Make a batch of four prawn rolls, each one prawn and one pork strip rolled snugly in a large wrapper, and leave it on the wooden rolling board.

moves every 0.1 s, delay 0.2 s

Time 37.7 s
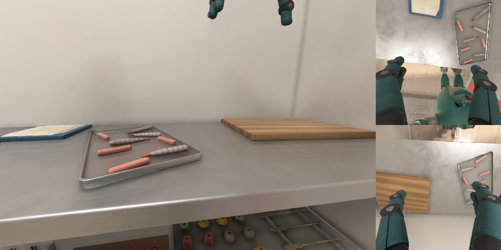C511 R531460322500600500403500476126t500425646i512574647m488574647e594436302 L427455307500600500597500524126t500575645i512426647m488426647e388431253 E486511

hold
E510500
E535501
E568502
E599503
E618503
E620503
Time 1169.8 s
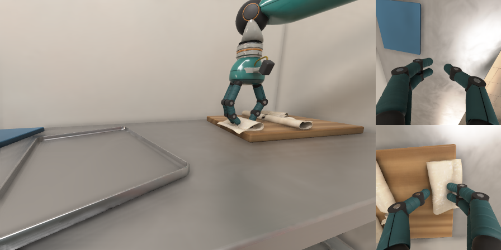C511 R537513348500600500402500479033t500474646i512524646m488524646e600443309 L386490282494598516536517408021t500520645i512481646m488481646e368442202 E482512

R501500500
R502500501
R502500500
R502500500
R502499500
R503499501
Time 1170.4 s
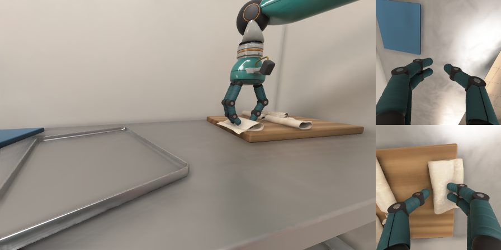C511 R538513349500600500402500479033t500474646i512525646m488525646e600443309 L386490282494598516536517408021t500520645i512481646m488481646e367442202 E482512

R503499500
R502499500
R502499501
R502499501
R502500501
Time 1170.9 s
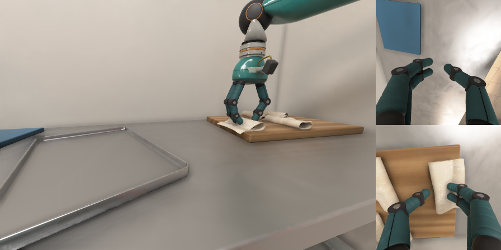C511 R539512349500600500402500479033t500474646i512525646m488525646e601443308 L386490282494598516536517408021t500520645i512481646m488481646e367442202 E482512

R502500500
R502499500
R502498501
R502499501
R502500500
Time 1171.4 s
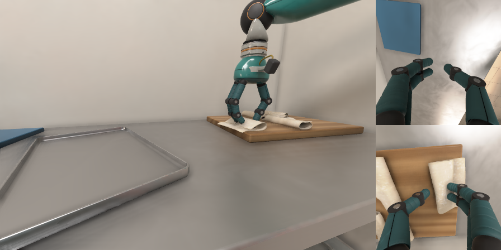C511 R540512349500600500402500479033t500474646i512525646m488525646e602443308 L386490282494598516536517408021t500520645i512481647m488481646e367442202 E482512

hold
hold
R500500500
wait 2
R499498500500500499500
R499496500500500498500
R498494500501500496500
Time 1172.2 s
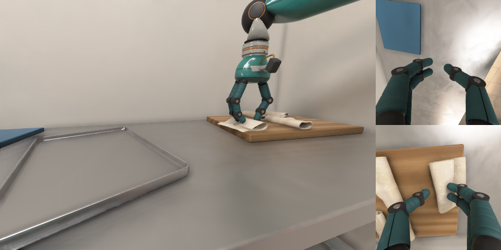C511 R541512349500600500402500479033t500474646i512525646m488525646e602443307 L386490282494598516536517408021t500520645i512481647m488481646e367442202 E482512

R496493500502499494500
R497496499
hold
R501500500
hold
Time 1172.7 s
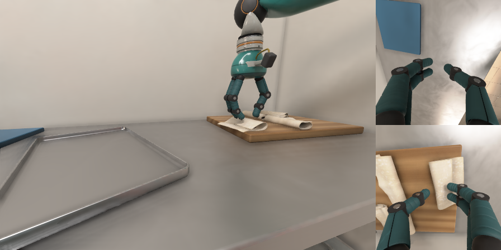C511 R540509349507600502403507478033t500474646i512525646m488525646e599441309 L386490282494598516536517408021t500520645i512481646m488481646e367442202 E482512

Rt500505500i500496500m500496500
R498499500500500498500t500506500i500495500m500495500
R496499499500499497500
R493498498501499495500t500505500i500495500m500495500
R491497497502499493500i500495500m500495500
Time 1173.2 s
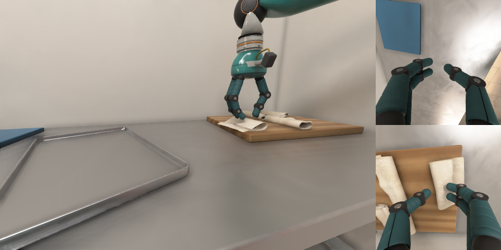C511 R540509349508600502403508478028t500478646i512522646m488523646e598441309 L386490282494598516536517408021t500520645i512481646m488481646e367442202 E482512

R490497497502498492500t500504499i500498500m500498500
R491498497502498492500t500510496i500494498m500494498
R490499498502499492500t500501500i500499500m500499500
R490499498502499492500t500498501
R490500497502498492500
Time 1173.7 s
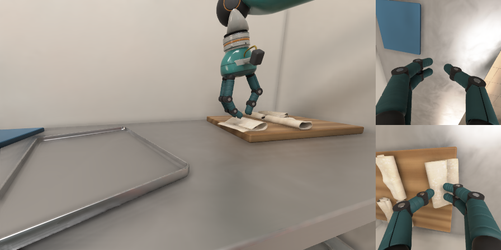C511 R535508348522597505406522476012t500487644i512516646m488516646e588440314 L386490283494598516536517408021t500520645i512481647m488481646e367442202 E482512

R490501497503498492500
R490503498503499492500e478496507
R491503498502499492500
R491504498502498492500
R492506498502499492500
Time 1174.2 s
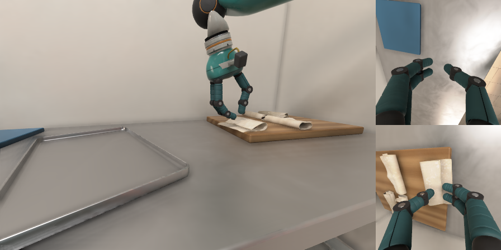C511 R530508346536593511411538475016t500483646i512516646m488516646e577438318 L386490283494598516536518408021t500520645i512481646m488481646e367441202 E482512

R492506499502499493500
R493507499502499494500
R494508498502499495500
R495508498501499496500
R497507499501500497500
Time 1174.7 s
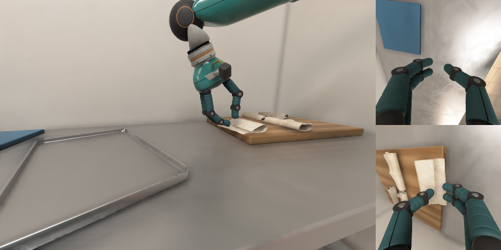C512 R526516342548586515417550475016t500483646i512516646m488516646e566445316 L385495279494598516536517408021t500520645i512481646m488481646e367446198 E482512

R498505500501500498500
hold
hold
R500500500
hold
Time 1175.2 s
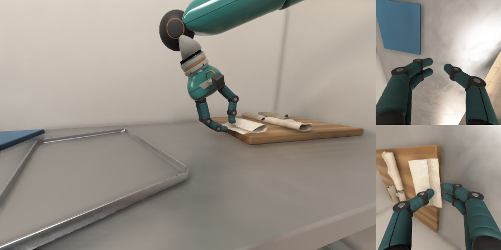C512 R524519341552584516420554475016t500483646i512516646m488516646e563446317 L385495279494598516536517408021t500520645i512481646m488481646e367446198 E482512

hold
R500501500
R500502500
R501503500
R501504499
R501504499
R501503500
R501503500
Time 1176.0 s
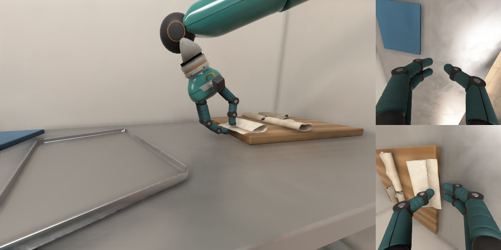C512 R525521341552584516420554475016t500483646i512516646m488516646e564447317 L385495279494598516536517408021t500520645i512481646m488481646e367446198 E482512

R501503500
R502503500
hold
R501501500
hold
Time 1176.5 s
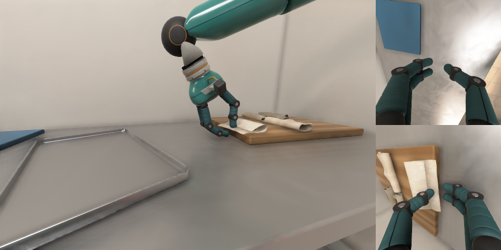C512 R525522341552584516420554475016t500483645i512516646m488516646e564448318 L385495279494598516536517408021t500520645i512481646m488481646e367446198 E482512

hold
R501500501t500499500
hold
R502500501
R503500501
R503500501
R502500501
R503500501
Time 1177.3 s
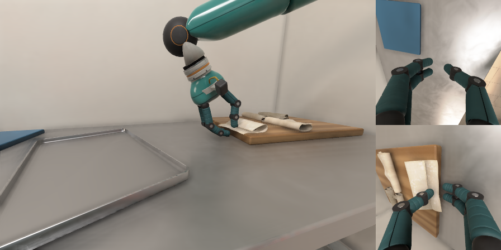C512 R526522341552584516420554475017t500482645i512516646m488516646e565448317 L385495279494598516536517408021t500520645i512481646m488481646e367446198 E482512

R504500501
R503500502
R502499502
R502498501
R501497500
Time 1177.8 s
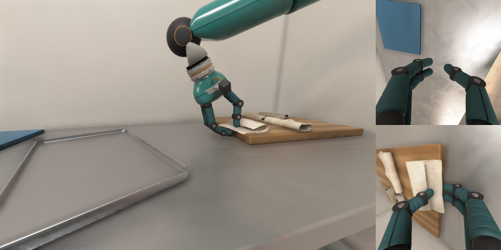C512 R528522342551584516420554475017t500482645i512516646m488516646e567448317 L385495279494598516536517408021t500520645i512481646m488481646e367446198 E482512

R501497500
R500497501499500501500
R500497501
R500498500
hold
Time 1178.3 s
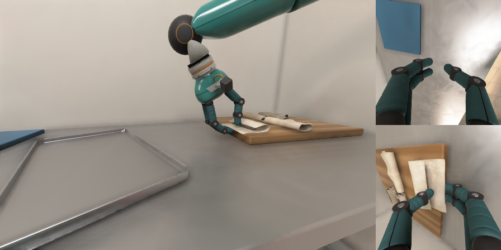C512 R528521342551585516419553475017t500482645i512516646m488516646e567447317 L385495279494598516536517408021t500520645i512481647m488481646e367446198 E482512

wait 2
R499499500
R499498499
R499497499500500501500
R499498500e501495498
hold
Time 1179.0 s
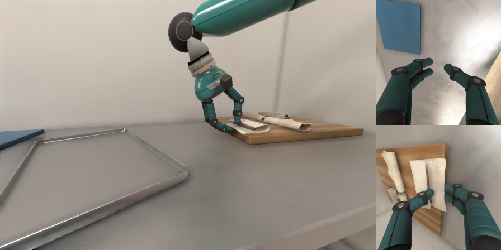C512 R528520342551585516419553475017t500482645i512516646m488516646e567447317 L385495279494598516536517408021t500520645i512481646m488481646e367446198 E482512

R500499500
hold
hold
hold
R500500500500500501500t500505500i500495500m500496500
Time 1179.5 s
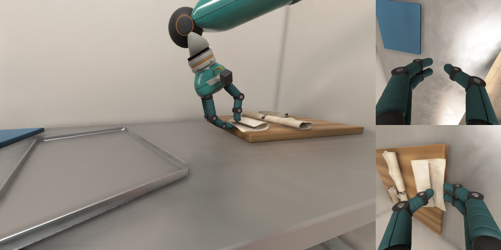C511 R528514346550585516419552474017t500482645i512516646m488516646e568440321 L386490282494598516536517408021t500520645i512481646m488481646e367442202 E482512

hold
R500500499499500501500t500505500m500495500
R500500499499500501500t500505500i500495500m500495500
Rt500505500i500495500m500495500
Rt500505500i500495500m500495500
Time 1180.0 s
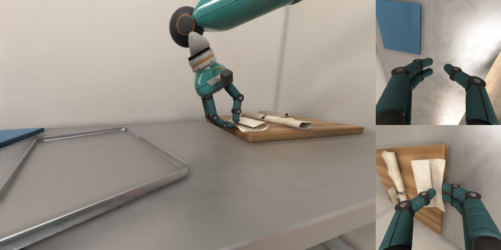C511 R528514346549586515418551474009t500487645i512512647m488513646e568440321 L386490282494598516536517408021t500520645i512481646m488481646e367442202 E482512

Rt500505500i500500499m500495500
Rt500505500i500501499m500495500
Rt500505500m500495500
Rt500505500m500495500
Rt500502499m500498499
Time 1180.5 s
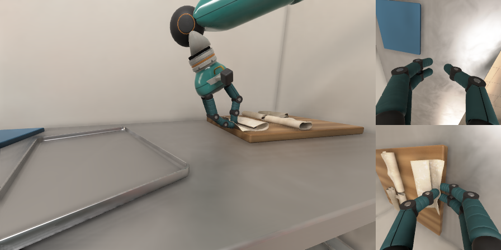C511 R528514346548586515418551474000t500494646i512511647m488507647e569440321 L386490282494598516536517408021t500520645i512481646m488481646e367442202 E482512

Rt500506497i500496499m500495497
Rt500508496i500494499m500493497
hold
hold
hold
hold
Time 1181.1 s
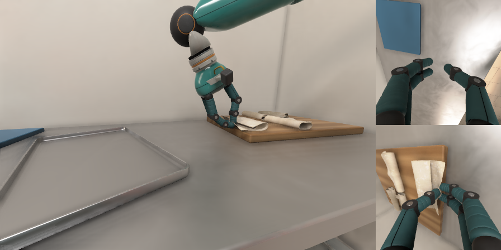C511 R528514346548586515418551474000t500496646i512510647m488506648e569440321 L386490282494598516536517408021t500520645i512481647m488481646e367442202 E482512

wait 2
R501500500500500502500
R502499501499500504500
R503498501498500506500
R503498501497500507500
R503498502497499508500
R502498502498499509500
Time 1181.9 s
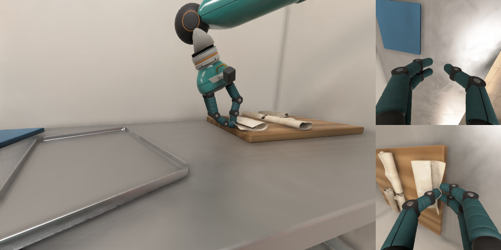C511 R528513346542590513414544473000t500497646i512510647m488506648e574440319 L386490282494598516536517408021t500520645i512481646m488481646e367442202 E482512

R502498501498500509500
R502497500497500508500
R503497501497500508500
R503498501497500508500
R503499501498500508500
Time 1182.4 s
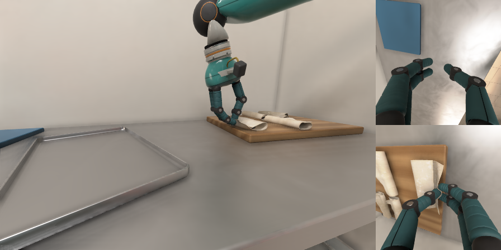C511 R529512347529595509409530471000t500496646i512508646m488506648e581441317 L386490282494598516536517408021t500520645i512481646m488481646e367442202 E482512

R504500501498500507500
R504500501498500505500
R504500502499500503500
R504500502500500502500
R504501501499500502500
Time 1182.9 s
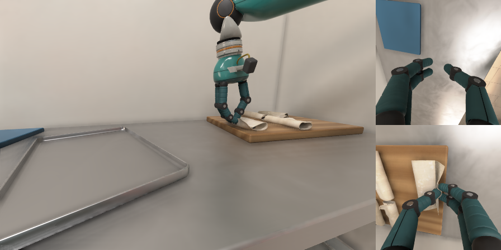C511 R531512347516599505406517470000t500496646i512508646m488506648e589442315 L386490282494598516536517408021t500520645i512481646m488481646e367442202 E482512

R503500501
R503499501500500501500
R503498500500500501500
R502498500500500501500
R502498501499500502500
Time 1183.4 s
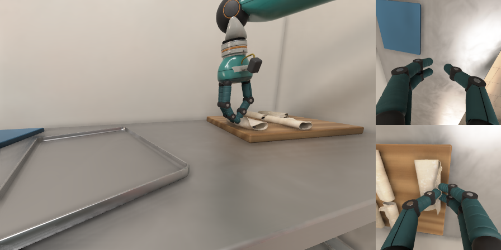C511 R533512348512599504405513470000t500496646i512508646m488506648e592442313 L386490282494598516536517408021t500520645i512481646m488481646e367442202 E482512

R503498501499500502500
R503498501499500503500
R503498500499500504500
R503499501499500504500
R504499501499500504500
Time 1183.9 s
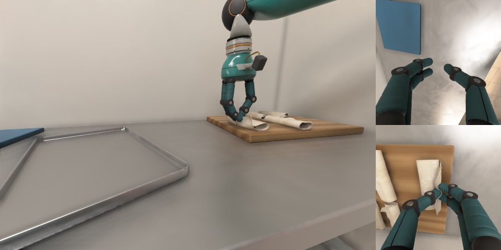C511 R534510348508600502405508470000t500496646i512508646m488506648e595442311 L386490282494598516536517408021t500520645i512481647m488481646e367442202 E482512

R504499501498500505500
R504500501498500505500e508498494
R503500501499500505500
R502499501499500504500
hold
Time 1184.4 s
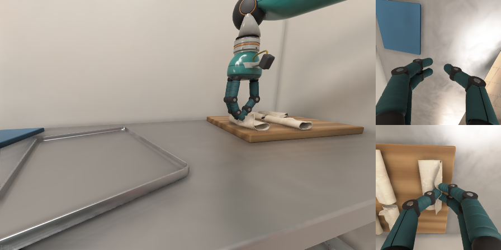C511 R536510349499600500405499470000t500496646i512508646m488506648e599442309 L386490282494598516536517408021t500520645i512481646m488481646e367442202 E482512

hold
hold
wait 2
R501500500500501502500
R502501500499501503500
R503500501498500505500
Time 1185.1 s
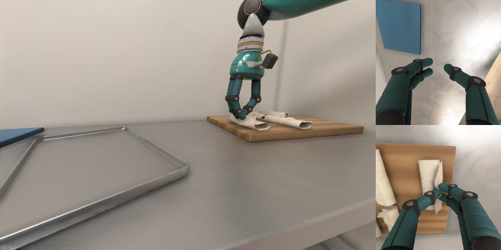C511 R536510349496600499405496470000t500496646i512508646m488506648e601442308 L386490283494598516536517408021t500520645i512481647m488481646e367442202 E482512

R504500502498500506500
R505500502498500506500
R504500502498500506500
R504499502499500505500
R504499501499500505500
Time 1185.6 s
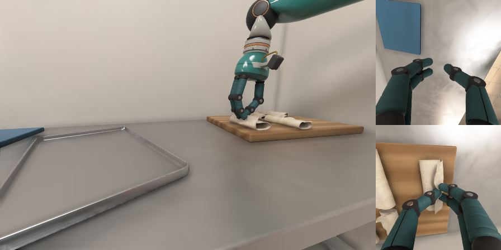C511 R538510349486599496405486471000t500496646i512508646m488506648e605444306 L386490282494598516536517408021t500520645i512481647m488481646e367442202 E482512

R503499501498500505500
R503498501498500505500
R504499501499500505500
R504499500499500505500
R504500501498500505500
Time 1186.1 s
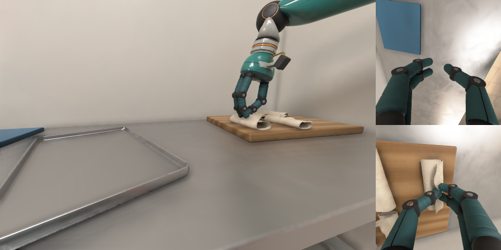C511 R540509350477597493407476471000t500496646i512508646m488506648e608445303 L386490283494598516536517408021t500520645i512481646m488481646e367442202 E482512

R503500501498500505500
R503500501499500504500
R504500501499500503500
hold
R501501501500500501500
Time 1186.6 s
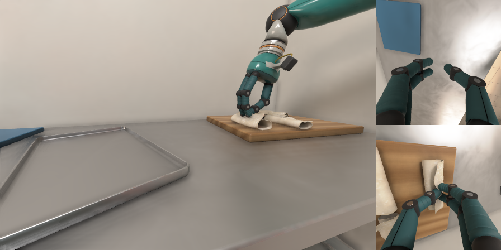C511 R541509350469595491410468472000t500496646i512508646m488506648e610446301 L386490283494598516536517408021t500520645i512481646m488481646e367442202 E482512

hold
hold
hold
hold
hold
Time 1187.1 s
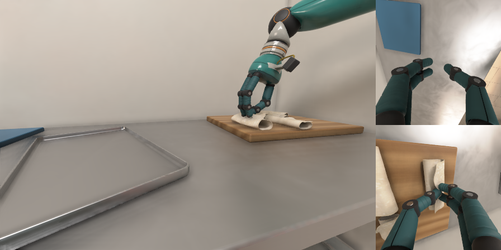C511 R542509351467594490410466472000t500496646i512508646m488506648e611446301 L386490282494598516536517408021t500520645i512481646m488481646e367442202 E482512

R501500500500501500500
R502500500
R503500500
R503500500
R502500501
R502500501
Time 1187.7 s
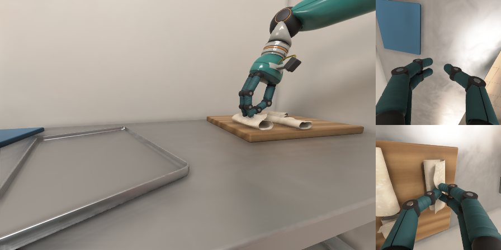C511 R543509351467594490410466473000t500496646i512508646m488506648e611446301 L386490283494598516536517408021t500520645i512481647m488481646e367442202 E482512

R503501501
R504501501
R504501501
R503501501500500499500
R502501501
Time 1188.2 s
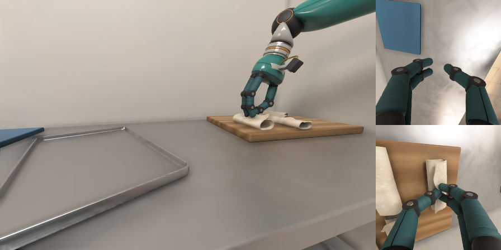C511 R545509351467594490410466473000t500496646i512508646m488506648e612446300 L386490283494598516536517408021t500520645i512481646m488481646e367442202 E482512

R501500501500500499500
R501500500
hold
hold
hold
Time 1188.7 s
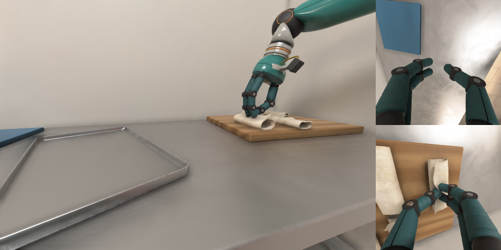C511 R545510352468594490410467473000t500496646i512508646m488506648e612446300 L386490283494598516536517408021t500520645i512481646m488481646e367442202 E482512

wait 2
R500500500501500498500
R499499500502500496500
R498499500502500494500
R499498500502500492500
R499498499502500492500
R499499500502500492500
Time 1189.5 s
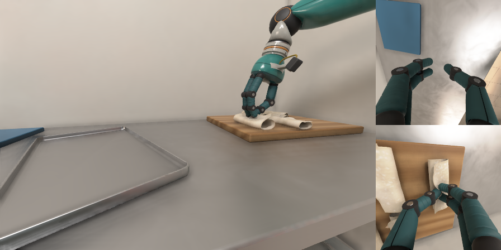C511 R545509352475597493407474472000t500496646i512508646m488506648e610445302 L386490282494598516536517408021t500520645i512481647m488481646e367442202 E482512

R499500500502500492500e493494505
R498500499503500492500
R499499499502500493500
R499500499501500495500
hold
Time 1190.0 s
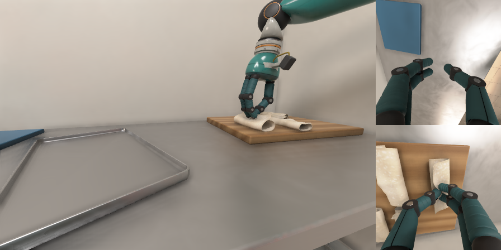C512 R545514347489599497405488472000t500497646i512508646m488506648e607448299 L385495279494598516536518408021t500520645i512481646m488481646e367446198 E482512

R500500500
hold
hold
R501501500t500505498i500498499m500494497
R503502500t500500499i500499499m500498498
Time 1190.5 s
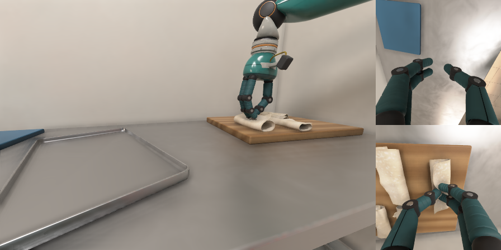C512 R545514347493600498404493472000t500497646i512508646m488506648e605448300 L385495279494598516536517408021t500520645i512481646m488481646e367446198 E482512

R503501500t500494500i500501500m500502499
R503501500t500492500i500502500m500504499
R503500500t500492500
R503500501
R502500501t500499500
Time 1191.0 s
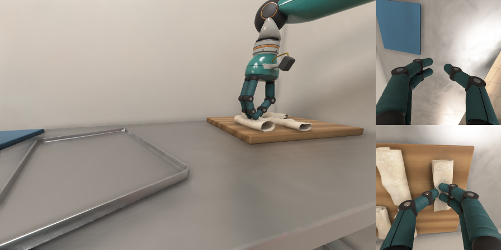C512 R546514347493600498404493472002t500490645i512510646m488509647e606448299 L385495279494598516536517408021t500520645i512481646m488481646e367446198 E482512

R501501501
R501501501
hold
hold
R499499500
hold
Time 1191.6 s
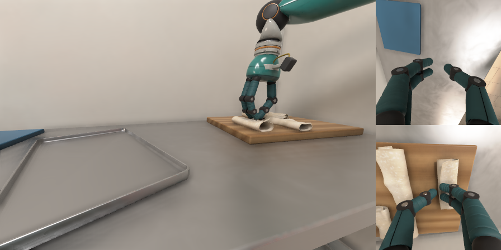C512 R547514348493600498404493472004t500489645i512510646m488510647e607448299 L385495279494598516536517408021t500520645i512481646m488481646e367446198 E482512

R498499499
R498499498
R498499499
R498499500
R497500500
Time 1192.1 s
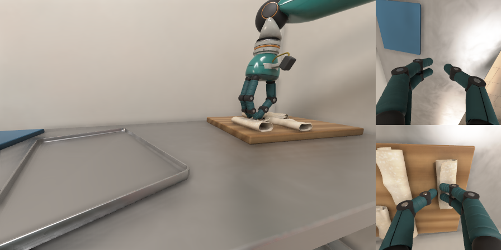C512 R546514347493600498404493472004t500489645i512510646m488510647e606448300 L385495279494598516536517408021t500520645i512481646m488481646e367446198 E482512

R497500499
R498500499
R499499500
hold
hold
